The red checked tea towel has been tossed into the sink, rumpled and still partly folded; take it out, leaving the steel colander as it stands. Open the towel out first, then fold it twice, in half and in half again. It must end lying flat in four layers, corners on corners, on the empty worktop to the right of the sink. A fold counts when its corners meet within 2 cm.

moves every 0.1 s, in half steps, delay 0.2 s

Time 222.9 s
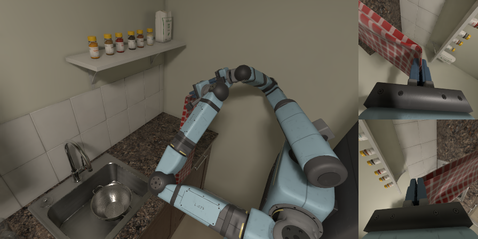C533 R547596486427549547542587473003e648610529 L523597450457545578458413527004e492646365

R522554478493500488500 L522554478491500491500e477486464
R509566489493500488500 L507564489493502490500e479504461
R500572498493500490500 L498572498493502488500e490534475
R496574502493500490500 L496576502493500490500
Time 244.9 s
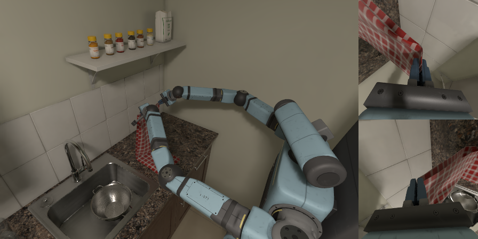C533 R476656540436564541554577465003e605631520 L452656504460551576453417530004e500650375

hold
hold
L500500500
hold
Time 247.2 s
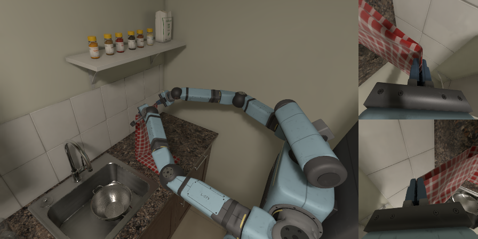C533 R470659543431559541551580469003e601634517 L448658506455544577459413526004e501651376

R461526517507494512500 L477522510509494515500
R463530515505494510500 L483524509509494515500
R465532515505492510500 L482526507507494514500
R467532514505492510500 L484526505507494514500
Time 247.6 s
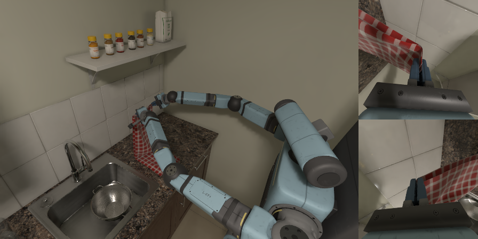C533 R461665547425552540546585475003e594639513 L443663509447533578468407518004e505653380

R475528510505494508500 L490522505507496512500
R484516507 L492516503
R494508502 L496506502502498504500
R498500502500500502500
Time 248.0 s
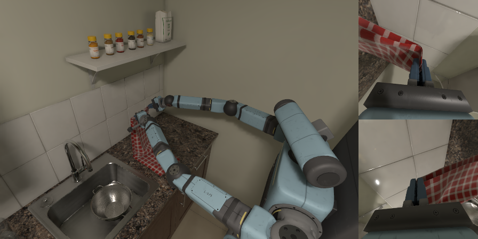C533 R455670549421547538542588480003e589644508 L440668510443526578475404513003e508655382

R500498500 L502498500500500500500
hold
hold
hold
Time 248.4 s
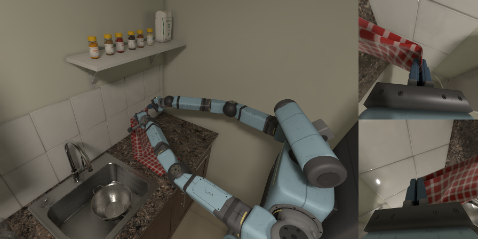C533 R455670550420546538542589480003e589644508 L440668510442525578475404513003e508655383

hold
hold
hold
hold
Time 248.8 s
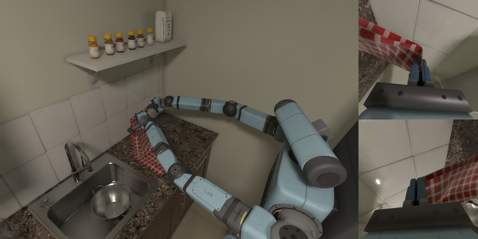C533 R455670550420546538542589480003e589644508 L440668510442525578475404513003e508655383

hold
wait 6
R514494493500502496500 L506496496498502496500
R529486484498506494500e528480526 L515490489495504492500
R548474474495510490500e549468537 L529482480491506487500
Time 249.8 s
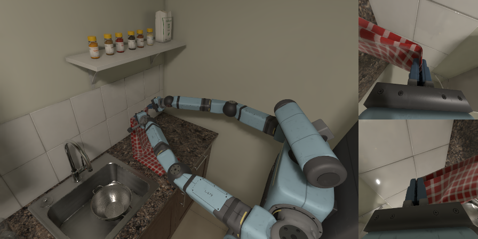C533 R456670549421547539543588479003e590644509 L441668510443527578474404514003e507655382

R563470463493512488500 L536480475489510481500
R571478459493514486500 L542488473488512479500e461494457
R571494459493514488500 L542500473489512481500e469504456
R569518457493512490500 L542524471491512485500e473520458
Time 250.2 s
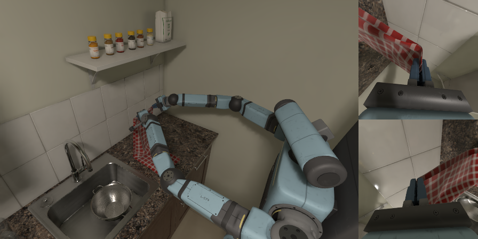C533 R469665542429555543547584472003e602638518 L448664505452539579463410522003e499655373

R567542455495512492500 L542544471491512489500
R567556455495510492500 L544556469493512490500
R565560455496508494500 L548560466495510492500
R563562455498506496500e541522517 L552566464496506494500
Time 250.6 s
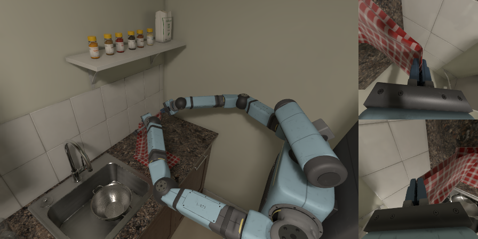C533 R484672532436560547549580464003e612639523 L457672498463548580458415531003e494661364

R561566455500504498500e535524513 L553568462496504496500
R559566458500504500500e533524512 L555568462498504496500
R559570458 L555566460498504496500
R559568458498502498500 L555568460
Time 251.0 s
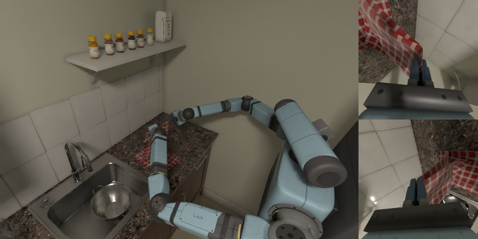C533 R497685522438561550548579462003e621644527 L469686490467551580456417535003e492673353

R559568458 L555568462498502498500
R557568460500502500500 L556570464498502496500
R557568460 L553570462
R557570462500502500500e526530502 L555570462498502498500
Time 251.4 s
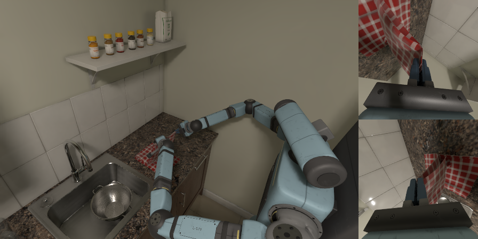C533 R510700513439562550548579461003e628652528 L481701481470553579455418537003e493685344

R557570462 L556568464498502498500
R557568462500502500500 L554568466498502498500
R557566462 L554568464498502498500
R554562464500502500500 L552562466498502498500
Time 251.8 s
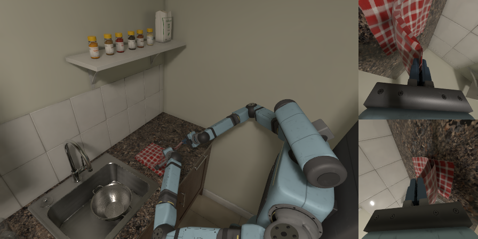C533 R523715504440561551547579461003e634659528 L493716473471554579455420538003e497696336

R550560468e516530495 L548558468498502498500
R548560470500502498500e514526495 L546556471500502498500
R548556470e516528495 L546554473500502498500
R548554470e516528495 L546552473
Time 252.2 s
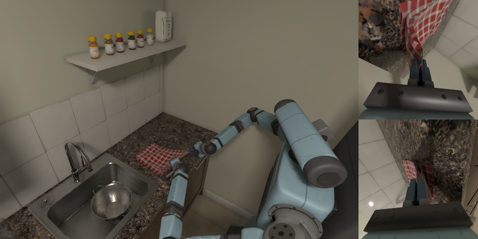C533 R534729497440561552547579460003e638666527 L504729465473555579454420540003e502705330

R546548473500502500500e516526495 L546546473
R544538475e516522495 L542538475
R542528475e518516497 L540528477500502502500
R540520477e518512499 L540522477
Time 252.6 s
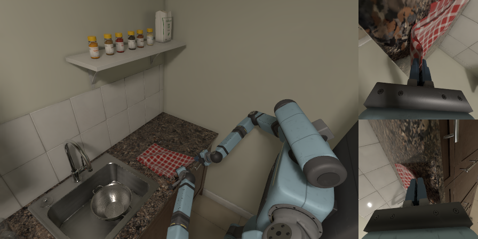C533 R544739490441561552546579460003e642672526 L514739459474555579454421540003e508712324

R539518479 L540520477502500502500
R539518479 L539520479
R538516477 L539518479502500502500
R539516479 L537518479502500502500
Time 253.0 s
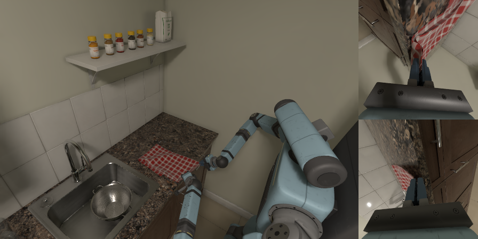C533 R553743485441562552546579460003e646675525 L523744454473554580455420539003e513718320

R539516481 L537518479502500502500
R531512484 L529514484
R519508489e504502500 L519510489500500502500
R510506495
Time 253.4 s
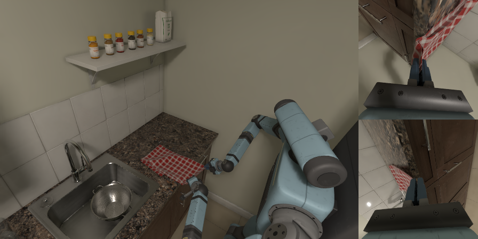C533 R561746481441561552546579460003e650678525 L531747450473552581457418538003e518722316

R502502498
R500500500
L500500500
hold
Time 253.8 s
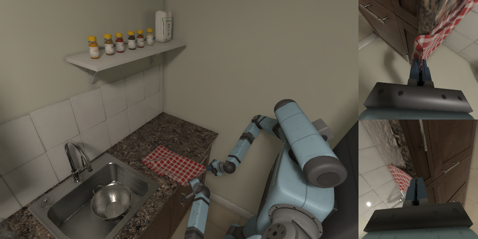C533 R562747480441562552546579460003e649678525 L532748449472552581457418538003e519723315

hold
R492492505 L494492504500498500500
R483480513500498500500 L487480511498494500500
R470464526498494500500 L475462520496488500500e484486531
R456448535498490500500 L464446529494484498500e481480545
R447442544500488500500 L455440537490482499500
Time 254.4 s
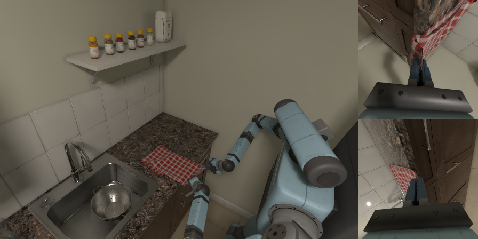C533 R558743483440562551547579460003e650674526 L529744452468553579455419537003e517721319

R441448548500488500500 L451448540488480501500
R436464555498492500500e489462511 L445466546486480501500
R432484561498494498500e476470506 L440488555482482501500
R428496563498494498500e470480502 L436500559480482503500
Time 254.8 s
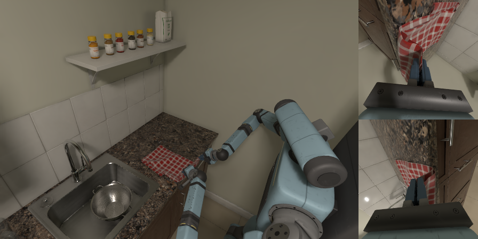C533 R546732494436562546550578464003e649665529 L518733461458560568450422537003e515716332

R428502563498496498500e470488500 L436506559478482504500
R430504561500496498500e464492497 L438508557480482503500
R432506559500496498500e460492495 L440510555482484503500
R442512550e464496495 L447520546486486503500
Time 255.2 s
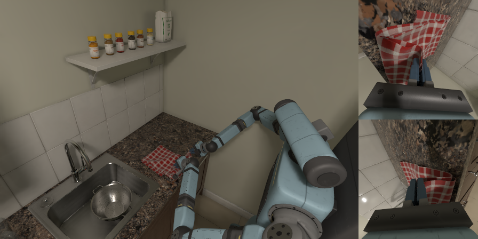C533 R530732508436564543553577465003e641662529 L504734474448568552446427542003e515708351

R451520540 L455528537492486501500
R460526529 L462534529496488500500
R466528523500498500500 L468538524500488500500
R473524518 L473534520500490500500
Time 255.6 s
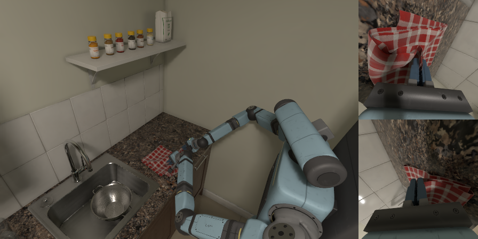C533 R518736517436564542554577465003e633663527 L494739483443571541443429541003e519703364

R479518514 L481526513500494500500
R489510509 L488514507
hold
hold
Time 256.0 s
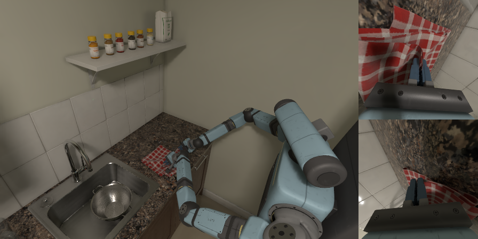C533 R514740521435564541554577465003e630665526 L489745486441571539440429538003e523701369

hold
R500502500
R500502500 L500502500500498500500
L500504500
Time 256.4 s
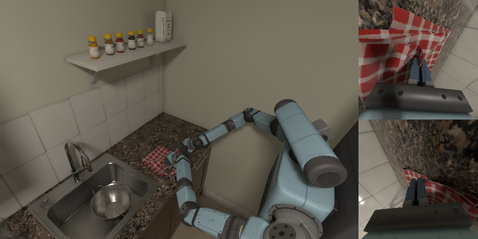C533 R514740521435564541554577465003e629665526 L489745486441571539441429538003e523701369

L500506500
L500508500
L500510500
L500512500
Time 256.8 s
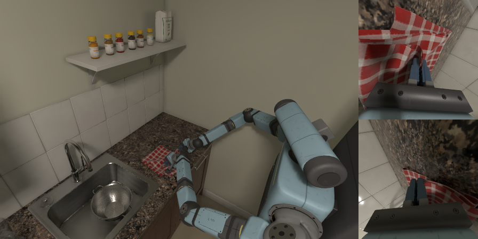C533 R514740521435564541554577465003e629665526 L489746486441571539440429538003e523701369

L500512500
L498512500
L498510500
L500512498
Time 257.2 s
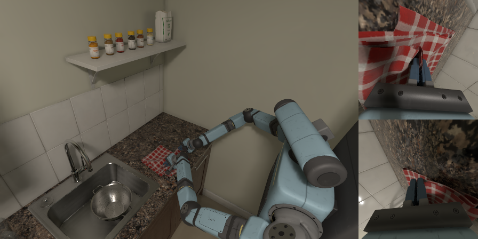C533 R514740520435564541554577465003e629665526 L489749486441571539440429538003e524701370

L500512498
L498514498
L498500500500500500500
L498498498
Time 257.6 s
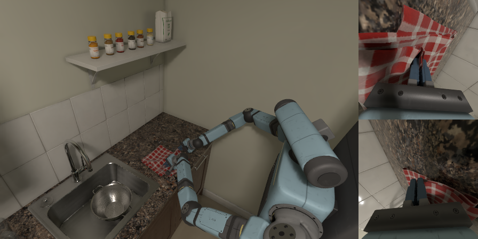C533 R514740520435564541554577465003e629665526 L489750487440570539441429538004e525702370

hold
hold
hold
R500500500
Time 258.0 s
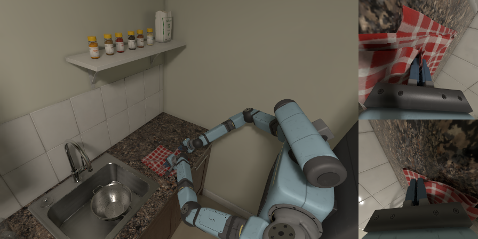C533 R514740520435564541554577465003e629665526 L489750486440570539441429538003e525702370

hold
R502504498 L498502498498500500500
R506508498 L500502498
R510510495 L504504498
R516512493 L510504493500498500500
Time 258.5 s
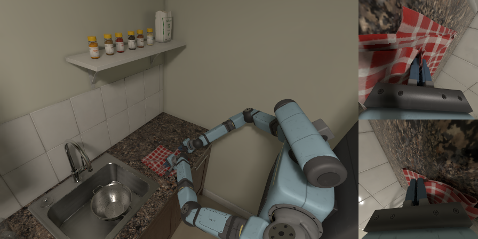C533 R514741520435564541554577465003e630666526 L489750486440570539441429538003e525702370

R523510488 L521504488500496500500
R529506486 L531504484
R533502484 L539502481500496498500
R537500483 L541502481500496498500
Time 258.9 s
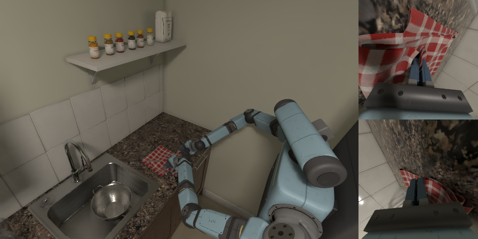C533 R519743518435564541554577465003e633667526 L493750484440570538440429537003e525704367

R537500483 L541502481500496500500
R535500485 L541502481500496500500
R535500483e523492506 L541502481498496500500
R533500486e520494505 L541502481498496500500
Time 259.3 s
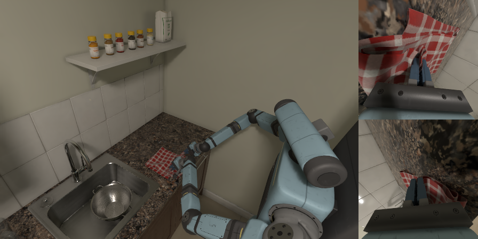C533 R527743514435564541554577465003e640667527 L502750480439570536439429535003e526709363

R527502488 L533502484500496498500
R520502493 L523502490
R510500495 L512502495500498500500
hold
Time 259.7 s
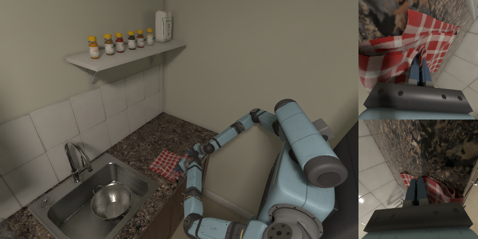C533 R533743511435564541554577465003e644667528 L509750476438571534438429534003e528712361

hold
hold
R498490500 L500488498502504498500
R496478498500498498500 L500472494506506500500
R492464495500494498500 L499452488510510499500
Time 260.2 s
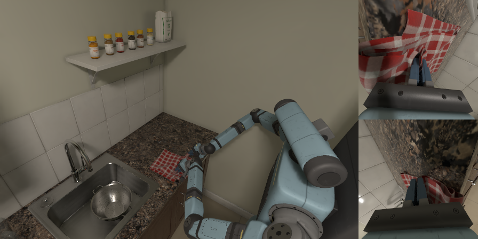C533 R533743511435564541554577465003e644666528 L509750476438570534438429534003e528712360

R489452493500494500500 L497434486512514499500
R485436493500496500500 L491420487514516499500e453490461
R481426493500496500500e495458508 L487412489516518499500e451484463
R477416494 L481404491516518499500e455480467
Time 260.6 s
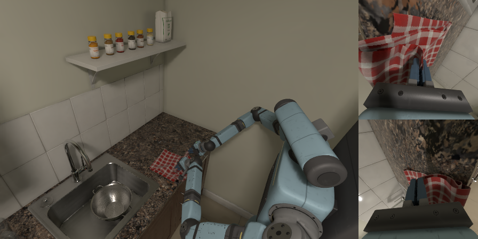C533 R531734510434564539556576467003e644661530 L509738473442568545441427533003e520711352

R475408494 L475398494516516499500e456474473
R475404494 L476398496516516499500
R474404496 L474396498514516499500
R466406502 L468400502512514499500
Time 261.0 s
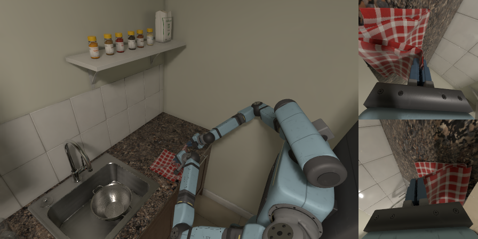C533 R526714508434564538556577468003e643651531 L504717471449562560444423532003e510706346

R461406509e476454500 L463402509510510499500
R455408517e472450498 L455406517506506502500
R452408524 L453408521504502502500
R452410524 L454410523504502502500
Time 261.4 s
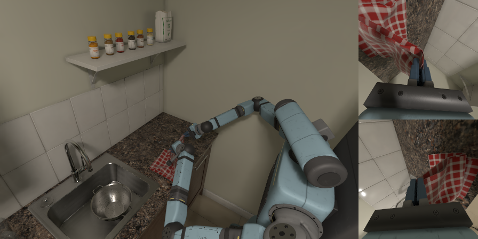C533 R519693509434564538556577468003e638641531 L497695472456557569447421531003e503697347

R452408524 L454408523
R452408524 L453410521502502502500
R452410524e469456490 L451410522504502502500
R448414524 L450414524504502502500
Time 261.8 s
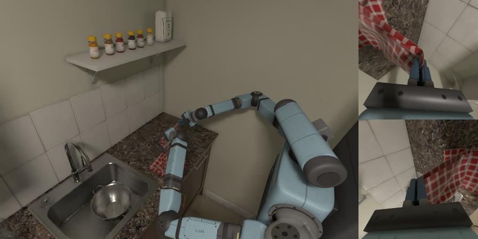C533 R508673515434564538556576468003e632633530 L487674478456555571448420530003e498685353

R446422528 L448422526502502502500
R438440535 L440440530
R433460537 L435460537502500502500
R427470539 L429474539
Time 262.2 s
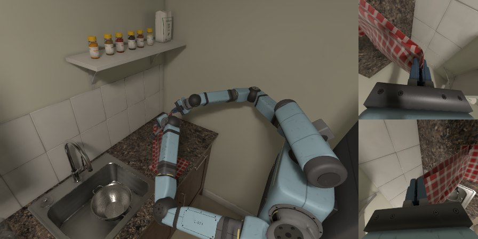C533 R496655521434565538556576468003e622626527 L475656483457553573449419529003e495672360

R427478541e440490472 L429482539
R433492539e440492470 L435494537
R440508534 L442510532
R448528530 L448530528
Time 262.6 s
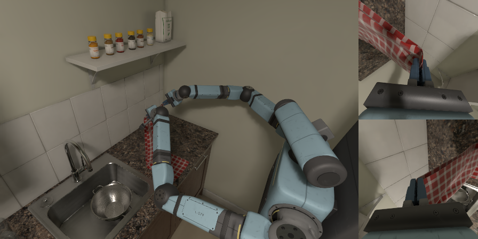C533 R480649530434565538556576468003e609624521 L460651492457553573450418529003e497663368

R456546527 L454546525
R460556525 L458554523
R462554523 L462556523
R469552518 L469554516
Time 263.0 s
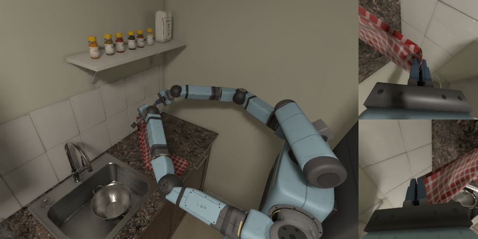C533 R469656536434565538556576468003e599629515 L449658498457552573450418529003e501660374

R479550512 L479550512
R488540507 L486540507
R494528504 L494528502
L498514500
